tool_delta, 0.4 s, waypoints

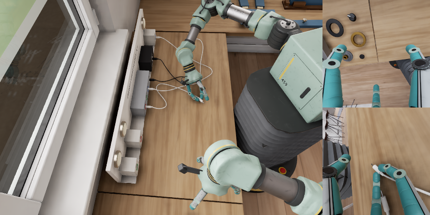R 166 963 633, 36 66 -67, -30 76 58, 49, tips 0 -73 147, 15 5 149, -7 5 148. L 120 699 136, 0 100 0, -29 0 96, 142, tips 0 82 147, 71 -41 147, -71 -41 147. Base. Camera 1690, -4 86 51, 100 4 0

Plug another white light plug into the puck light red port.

R500490491500500500485t500500500i492499497m508501497 L500500500 B500500500
